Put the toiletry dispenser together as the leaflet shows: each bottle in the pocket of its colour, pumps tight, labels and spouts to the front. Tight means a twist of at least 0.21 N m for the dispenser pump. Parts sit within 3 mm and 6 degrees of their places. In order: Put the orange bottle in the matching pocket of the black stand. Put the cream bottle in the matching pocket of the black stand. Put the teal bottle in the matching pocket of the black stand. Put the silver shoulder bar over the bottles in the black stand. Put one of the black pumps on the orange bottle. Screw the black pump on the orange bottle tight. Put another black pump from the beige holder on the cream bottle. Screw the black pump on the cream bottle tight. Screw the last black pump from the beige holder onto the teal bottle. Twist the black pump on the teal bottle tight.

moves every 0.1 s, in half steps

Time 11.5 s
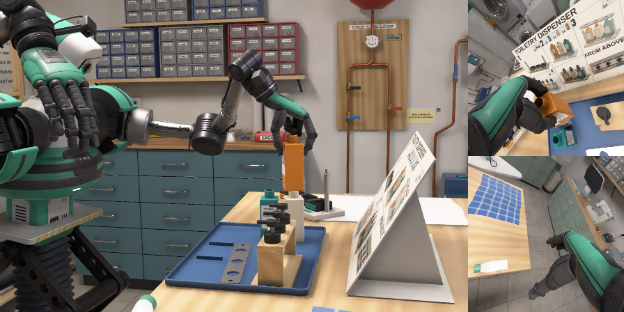C510 R438528455500600501568500427096t515488623i521606624m504606625r487607622l472604602e354531465 L532551568500600500400500492039t515481624i524427625m506427625r490457556l478458551e481549632

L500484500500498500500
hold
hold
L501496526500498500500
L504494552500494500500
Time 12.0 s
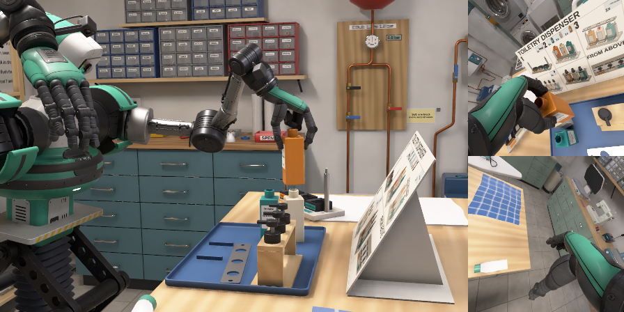C510 R438528455500600501568500427096t515488623i521606624m504606625r487607622l472604602e354531465 L532549569500600500400500491039t515481624i524427625m506427625r490457556l478458551e481549633

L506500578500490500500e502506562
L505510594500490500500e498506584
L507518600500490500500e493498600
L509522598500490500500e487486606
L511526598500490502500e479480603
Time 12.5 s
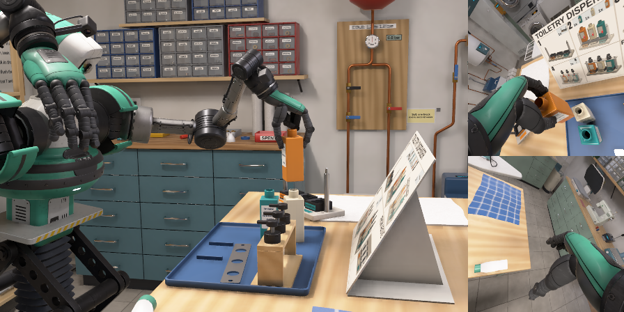C510 R438528455500600501568500427096t515488623i521606624m504606625r487607622l472604602e354532465 L534552591500600500402500482039t515481624i524427625m506427625r490457556l478458551e480549656

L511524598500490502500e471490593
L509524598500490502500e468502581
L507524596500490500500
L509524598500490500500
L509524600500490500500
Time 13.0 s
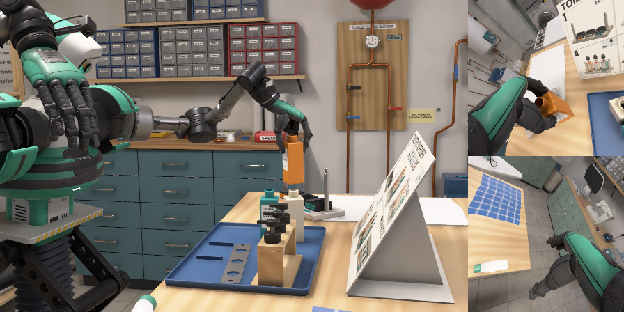C510 R438528455500600501568500427096t515488623i521606624m504606625r487607622l472604602e354531465 L537560620500600500404500473039t515481624i524427625m506427625r490457556l478458551e470549678

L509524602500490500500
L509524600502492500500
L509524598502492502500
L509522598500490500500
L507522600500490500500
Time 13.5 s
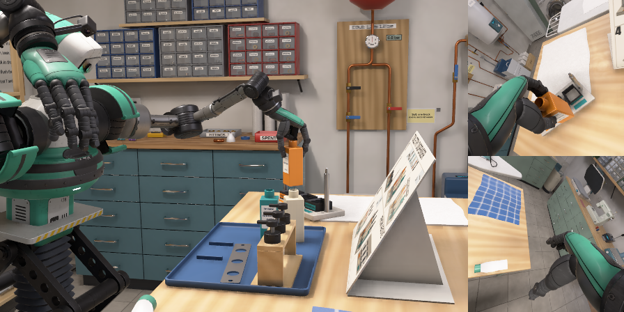C510 R438528455500600501568500427096t515488623i521606624m504606625r487607622l472604602e354531466 L539567647500600500407500464039t515481624i524427625m506427625r490457556l478458551e457547694

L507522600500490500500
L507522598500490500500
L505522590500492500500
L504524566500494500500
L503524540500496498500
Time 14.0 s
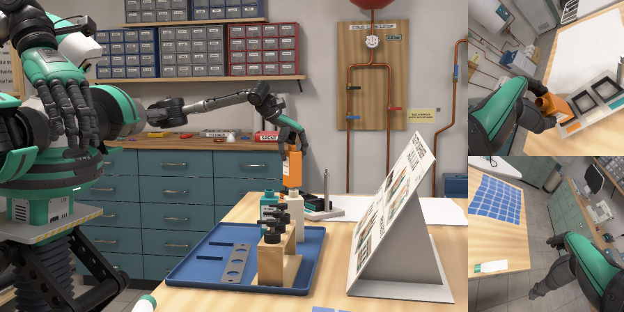C510 R438528455500600501568500427096t515488623i521606624m504606625r487607622l472604602e354531465 L541573670499600500409499458039t515481624i524427625m506427625r490457556l478458551e446541703

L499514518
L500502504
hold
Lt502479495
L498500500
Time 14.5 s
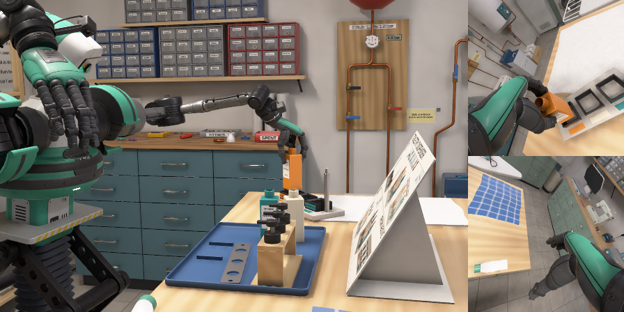C510 R438528455500600501568500427096t515488623i521606624m504606625r487607622l472604602e354531465 L541576673500600500410500457039t515481624i524427625m506427625r490457556l478458551e444540704

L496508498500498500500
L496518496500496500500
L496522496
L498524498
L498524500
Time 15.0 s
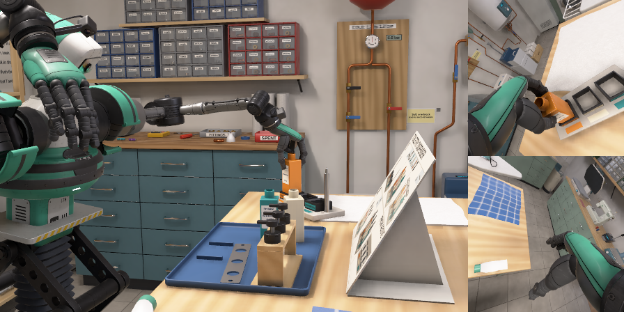C510 R438528455500600501568500427096t515488623i521606624m504606625r487607622l472604602e354531465 L541581673500600500411500455039t515481624i524427625m506427625r490457556l478458551e444540704

L498524498
L498514498
L500504498
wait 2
Lt502485497i499508499m500508498
Lt501495499i500503499m500503499
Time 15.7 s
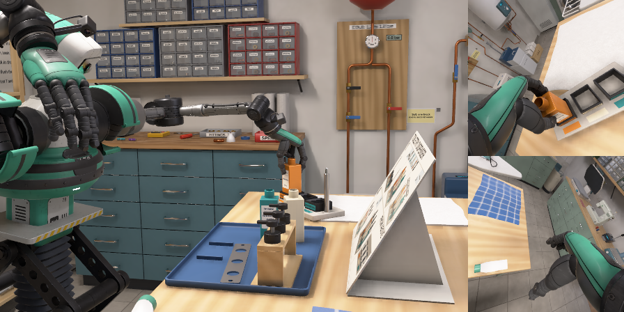C510 R438528455500600501568500427096t515488623i521606624m504606625r487607622l472604602e354531465 L541584673500600500411500455039t515481624i524427625m506427625r490457556l478458551e444540704

L498500498t500501500i500499500m500499500
L498496498t500501500i500499500m500499500
L498472500500502500500t500502500i500498500m500498500
L500446498500506500500t500502500i500498500m500498500
L500434494500520500500t500505500i500494500m500494500r500501501l500501501
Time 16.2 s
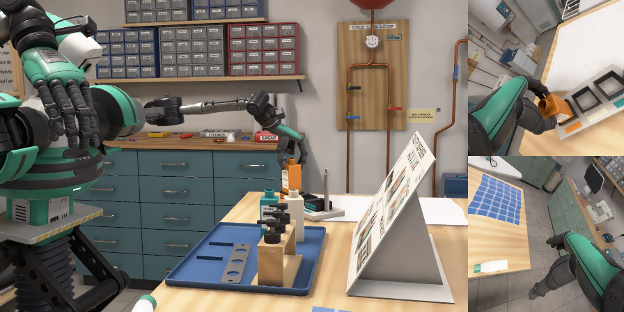C510 R438528455500600501568500427096t515488623i521606624m504606625r487607622l472604602e354531465 L541578672500600500410500457044t515483624i524424625m506424625r490457556l478458551e444539704

L500440486500532500500t500507500i500493500m500492500r500500503
L499452478500536500500m500494500r500501505l501502505
L497466466500538500500r500503505l501501504
L495474456500540500500r500502506l501501506
L494482448500540500500r500500503
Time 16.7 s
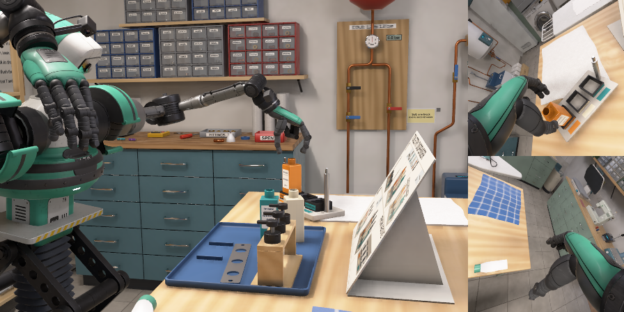C510 R438528455500600501568500427096t515488623i521606624m504606625r487607622l472604602e354531465 L540567665500600500401500489058t515490624i524417625m506417625r490460562l479460556e444539704

L494488442500538500500r500499503l500501504
L494494436500538500500r500500502l500500502
L494500434498538500500l500500501
L494504434498538500500
L494504432500538500500
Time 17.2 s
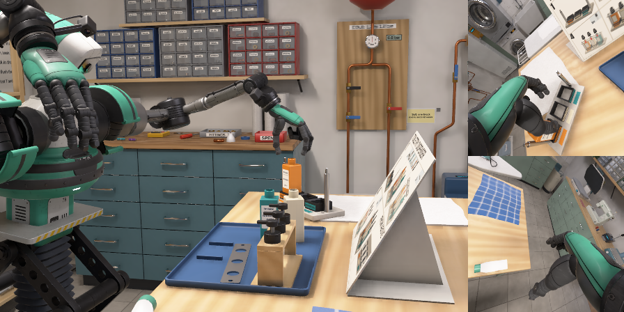C510 R438528455500600501568500427096t515488623i521606624m504606625r487607622l472604602e354531465 L538566649500600500402500521058t515490624i524417625m506417625r490459565l478461559e449542701

L494506428500540500500
L494506428500540500500e529518477
L494506428498538500500e533512473
L494504428498538500500
L494504428500538500500
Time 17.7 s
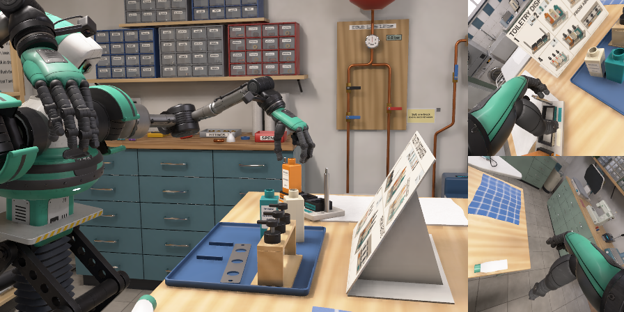C510 R438528455500600501568500427096t515488623i521606624m504606625r487607622l472604602e354532465 L537567630500600500417500555058t515490624i524417625m506417625r490459565l479461559e457547694

L494504428500538500500
L492506428500538500500
L492506428500538500500
L492506430500538500500
L494506430498538500500
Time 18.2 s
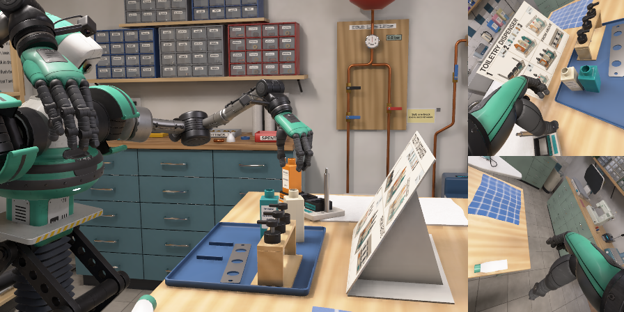C510 R438528455500600501568500427096t515488623i521606624m504606625r487607622l472604602e354532465 L535569609500600501445499583058t515490624i524417625m506417625r490459565l479461559e467552682

L494504430498538500500
L492506430500538500500
L490506430500540500500
L492504432500538500500
L494504436500534500500
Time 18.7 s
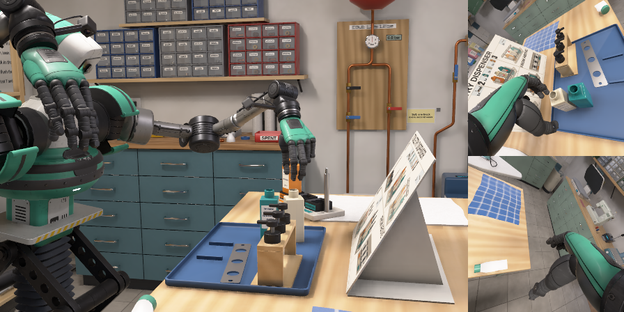C510 R438528455500600501568500427096t515488623i521606624m504606625r487607622l472604602e354532465 L533570592500600501475499597058t515490624i524417625m506417625r490459565l479461559e475555666

L497512450500526500500
L499520468500518500500
L498516486
hold
hold
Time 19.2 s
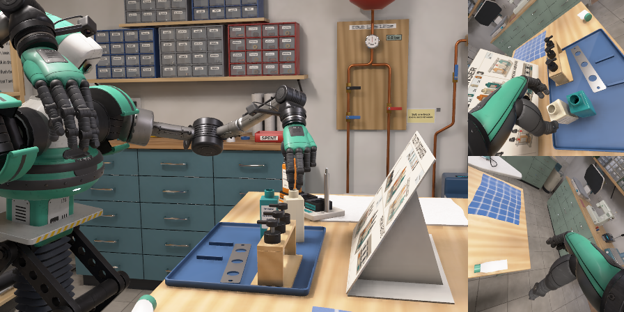C510 R438528455500600501568500427096t515488623i521606624m504606625r487607622l472604602e354532465 L533574582500600501492499600058t515490624i524417625m506417625r490459565l479461559e477556659

L500498500
L502502500
L504520500
L504540498500498500500
L502548498
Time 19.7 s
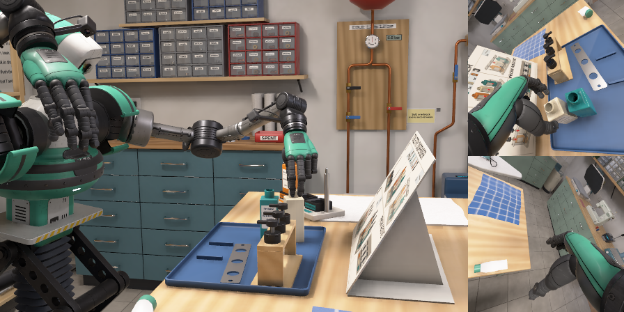C510 R438528455500600501568500427096t515488623i521606624m504606625r487607622l472604602e354532465 L533579581500600501491499600058t515490624i524417625m506417625r490459565l478461559e477557659

L500546500
L500540500e494510510
L500534500
L500520500
L498508500
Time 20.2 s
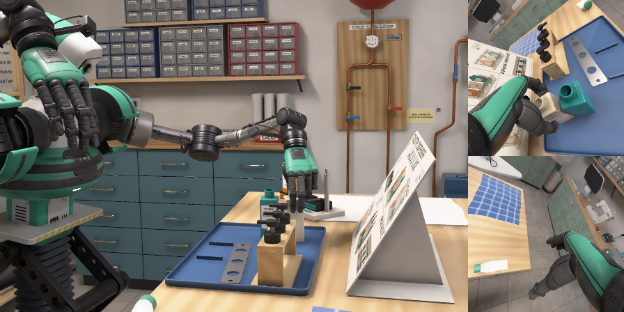C510 R438528455500600501568500427096t515488623i521606624m504606625r487607622l472604602e354532465 L533588581500600501491499600058t515490624i524417625m506417625r490459565l478461559e476561661

hold
Lt500497500i500503500m500503500
Lt500494500i500505500m500505500
Li500505500m500505500
Lt500495500i500505500m500505500
Lt500496500i500505500m500505500
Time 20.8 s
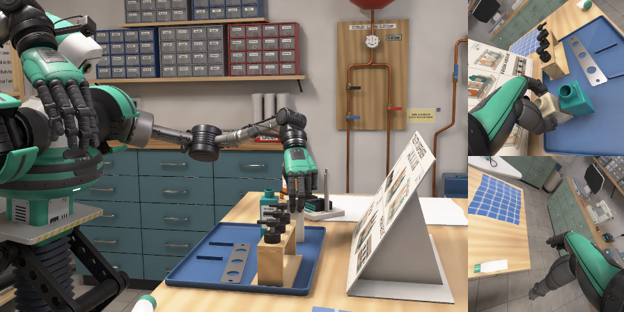C510 R438528455500600501568500427096t515488623i521606624m504606625r487607622l472604602e354532465 L533588581500600501491499600047t515485624i524422625m506422626r490459565l479461559e476561661

Lt500496500i500505500m500505500
Lt500496500i500505500m500505500
Lt500501500i499500500m500501500
Lt501493499i499503500m500504499
Lt501485498i499506499m500507498r500500497l501500497
Lt502479496i499510498m500509497
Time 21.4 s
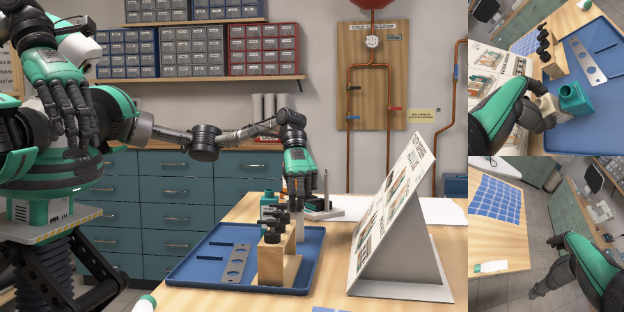C510 R438528455500600501568500427096t515488623i521606624m504606625r487607622l472604602e354532465 L533588581500600501491499600040t515481624i523427625m506427626r490459564l479461558e476561661

Lm500509497r500500497
L500498500t501479496i499511498m500511497r500500497l501500498
L500494500l500500498
L500486500t501479495m499511497r500500497l500500498
L502470502498498500500r500500497l500500498
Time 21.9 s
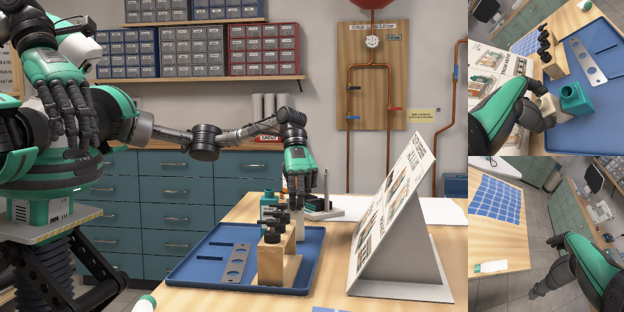C510 R438528455500600501568500427096t515488623i521606624m504606625r487607622l472604602e354532465 L533587581500600501491499600039t515481625i523427625m507427625r490459560l479461555e476560661

L502460508500492500500
L503466524500482500500r500499497l500499498
L507480538500472500500
L511490550500464500500
L512492554500462500500r499499499l500499499
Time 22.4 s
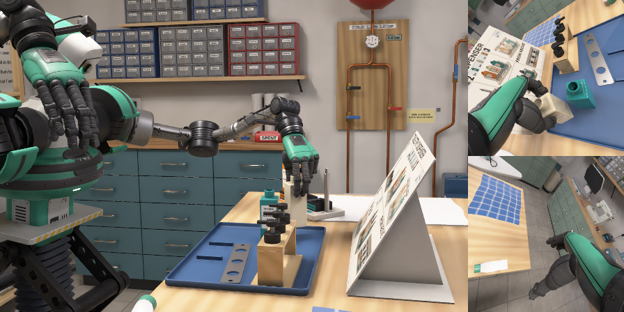C510 R438528455500600501568500427096t515488623i521606624m504606625r487607622l472604602e354532465 L535580590500600500468500595039t515481624i523427625m506427626r490459557l479460552e474558668

L512492552500462500500
L511490550500462500500
L511490550500462500500
L510492552500462500500
L510492552500462500500
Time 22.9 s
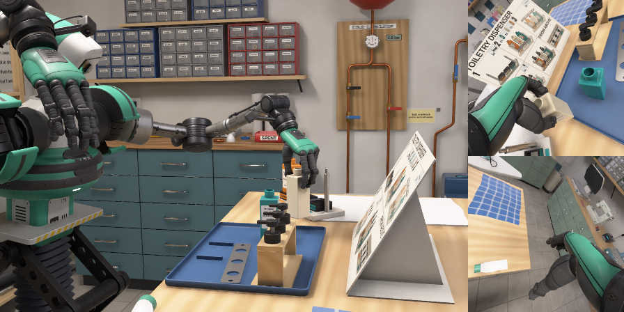C510 R438528455500600501568500427096t515488623i521606624m504606625r487607622l472604602e354532465 L539579604500600500437500577039t515481624i523427625m506427626r490458556l478459552e468557679

L509494550502464500500
L509494544502466500500
L507494538500472500500
L503496522500484500500
hold
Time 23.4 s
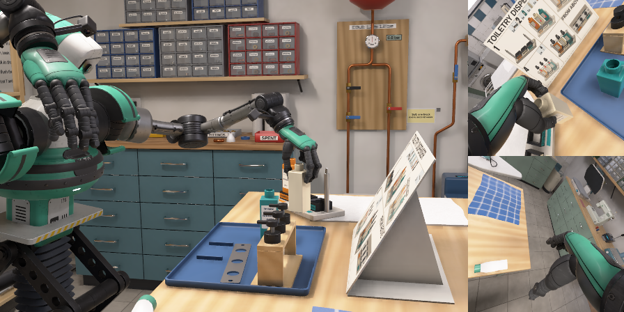C510 R438528455500600501568500427096t515488623i521606624m504606625r487607622l472604602e354532465 L540578614500600500420500560039t515481624i523427625m506427626r490458556l478459552e464554685

L500498500
hold
L500496502500498500500
L502494512500490500500
L503492526500480500500
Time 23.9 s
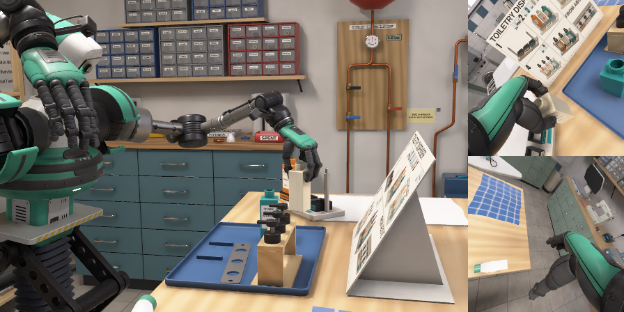C510 R438528455500600501568500427096t515488623i521606624m504606625r487607622l472604602e354532465 L541577615500600500417499556039t515481624i523427625m506427626r490458556l478459552e464554686

L505488538500472500500
L509484548500466498500e485482522
L511482550500464498500e487482518
L511484550500464500500e490486514
L511486548500464502500
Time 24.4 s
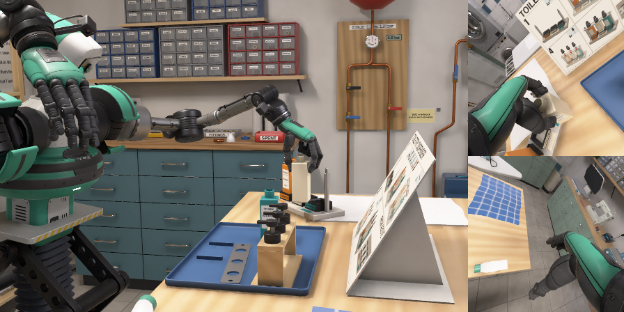C510 R438528455500600501568500427096t515488623i521606624m504606625r487607622l472604602e354531465 L543574628500600500404500527039t515481624i523427625m506427626r490458556l478459552e460551690

L511486548502462500500t500480495i500511498r500499499l500499499
L510488552502462500500
L508490554500464500500
L508492552500464500500
L509494550502464500500
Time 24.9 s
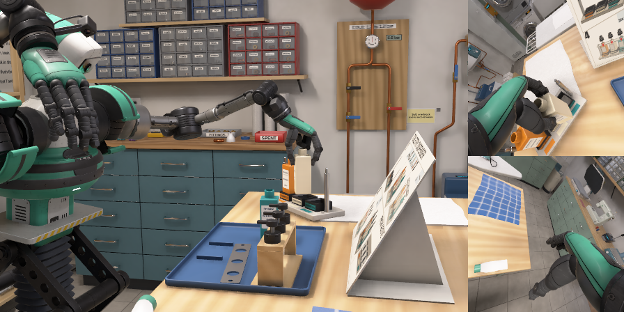C510 R438528455500600501568500427096t515488623i521606624m504606625r487607622l472604602e354531465 L546572641500600500400500496039t514481624i524428626m506427626r490457556l478458551e459549693

L509496550502462500500
L509498548500462500500
L509502546500464500500t502479496i499510498
L509508544500468500500
L505516532502476500500
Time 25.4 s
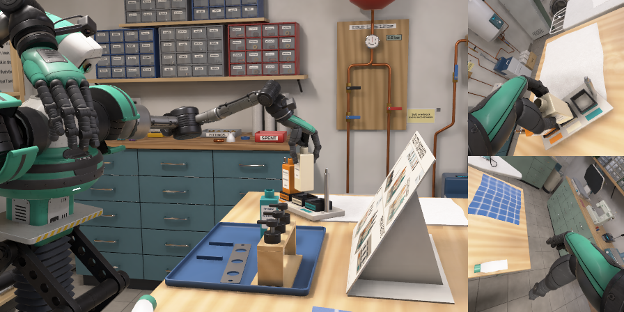C510 R438528455500600501568500427096t515488623i521606624m504606625r487607622l472604602e354531465 L549573655500600499408500461039t514481624i524428625m506427626r490457556l478458551e458549693

L503520520502484500500
L502514510
Lt503479495
hold
hold
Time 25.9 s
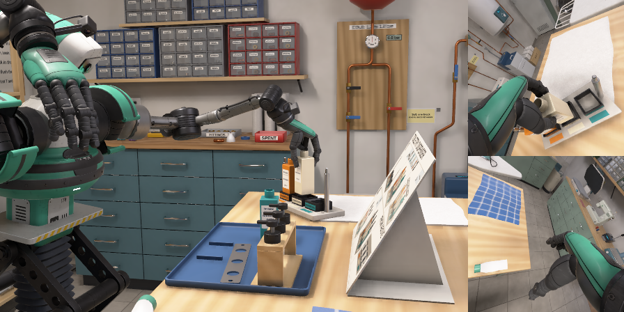C510 R438528455500600501568500427096t515488623i521606624m504606625r487607622l472604602e354531465 L549576657500600500410500457039t515481624i524428626m506427625r490457556l478458551e458549693

hold
hold
L498496500
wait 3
L502508498500498500500
L502520496500496500500
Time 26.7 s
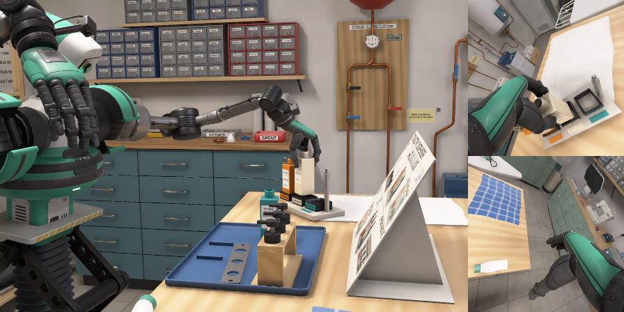C510 R438528455500600501568500427096t515488623i521606624m504606625r487607622l472604602e354531465 L549576656500600500410500456039t515481624i524428626m506427625r490457556l478458551e458549693

L502526496
L502524498
L500524500
L498524500
L498514500
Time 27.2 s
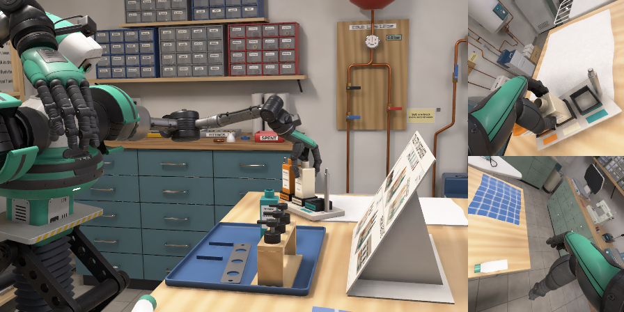C510 R438528455500600501568500427096t515488623i521606624m504606625r487607622l472604602e354531465 L550584656500600500411500455038t515481624i524428626m506427625r490457556l478458551e458551693

hold
L500502500
hold
Lt502484497i499508498m500508498
L500500500t501494499i500503499m500503499
L500498500t500501500i500499500m500499500
Lt500501500i500499500m500499500
L500494500t500502500i500498500m500498500
L500472500500498500500t500502500i500498500m500498500
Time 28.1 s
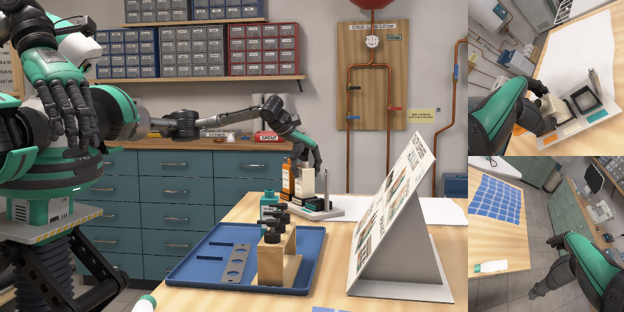C510 R438528455500600501568500427096t515488623i521606624m504606625r487607622l472604602e354531465 L549583656499600500411500455043t515484624i524425625m506425626r490457556l478458551e458551693

L498446500500496500500t500505500i500494500m500494500r500501502l500501501
L494428492500486500500t500507500i500491500m500492500l501503503e521486483
L489424476500476500500t500505500r500500505l501503504
L478448445500470500500r500501504l501501505
L466480419500468500500i499499500r500501507l501500504
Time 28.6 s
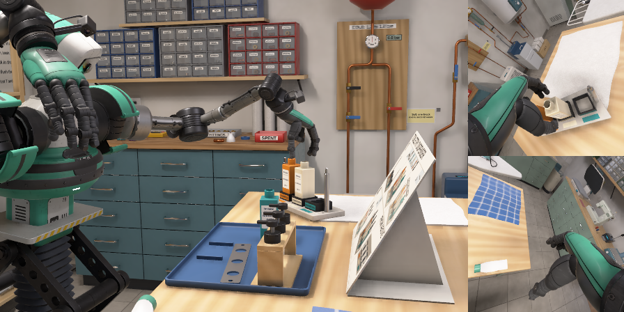C510 R438528455500600501568500427096t515488623i521606624m504606625r487607622l472604602e354531465 L546567648500600500421500439058t514490624i524416625m506417626r490459561l478461556e464549687

L465496413500472500500
L468500419500476502500r500501504l500500502e536498449
L470500423500476502500l500500502e529454465
L468500425500476502500r500500501e525422471
L466500429500476500500e519414471
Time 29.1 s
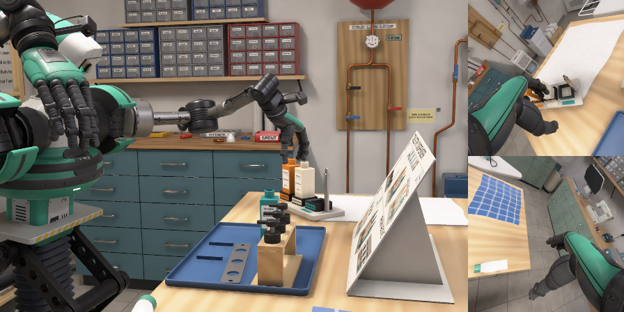C510 R438528455500600501568500427096t515488623i521606624m504606625r487607622l472604602e354531465 L538567629500600500435500424058t514490624i523416625m506417626r490460566l478461559e473542676

L464502421500474500500e521412451
L463502413500470502500e522418433
L461502409500470502500e520428421
Re500502500 L461502409500470502500e515436412
L461500409500468500500e509446404
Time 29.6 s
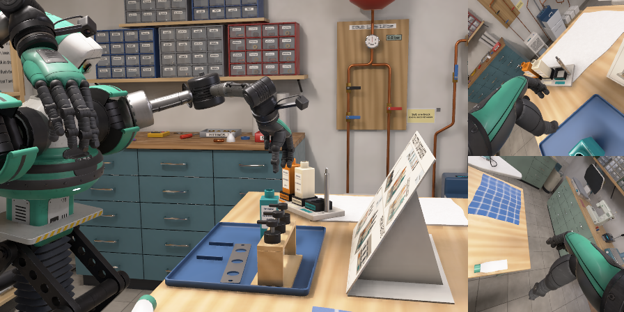C510 R438528455500600501568500427096t515488623i521606624m504606625r487607622l472604602e354532465 L527568603500600500461500408058t514490624i523416625m506417626r490460566l478461559e478522657

L459500409498468500500e503454402
L461504411498470502500e499468402
L464506415500472502500e493478406
L476520441500478500500e492488432
L489532474500488500500e495496464
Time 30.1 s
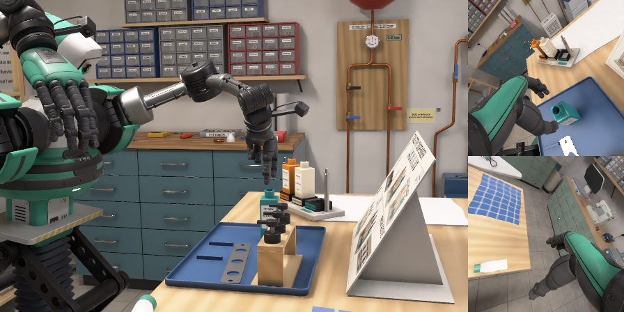C510 R438528455500600501568500427096t515488623i521606624m504606625r487607622l472604602e354532465 L519570583500600500483500401058t514490624i523416625m506417626r490460566l478461559e477514633

L498524494498494500500e498498486
hold
hold
hold
L502520500e498498500
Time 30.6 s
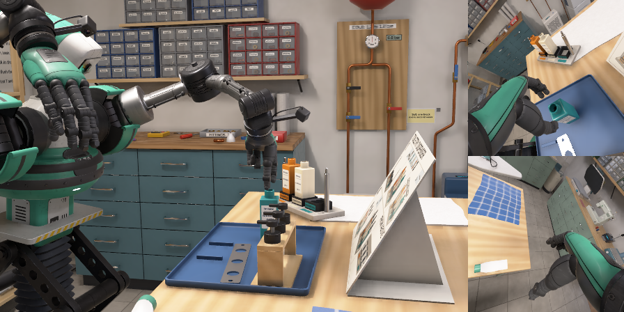C510 R438528455500600501568500427096t515488623i521606624m504606625r487607622l472604602e354532465 L518574583500600500486500401058t514490624i523416625m506417626r490460566l478461559e477513631

L504542502e500502492
L502550504e502508494
L502546502e504514494
L500542502
L500538500
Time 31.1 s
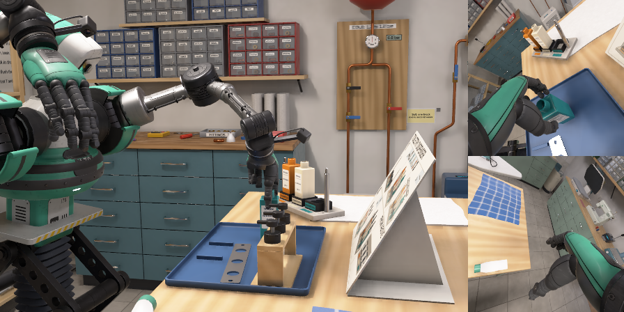C510 R438528455500600501568500427096t515488623i521606624m504606625r487607622l472604602e354532465 L519585583500600500486500401058t514490624i523416625m506417626r490460566l478461559e477516630

L500522500
hold
hold
Lt501497500i500503500m500503500
Lt501495500i500505500m500505500
Lm500505500
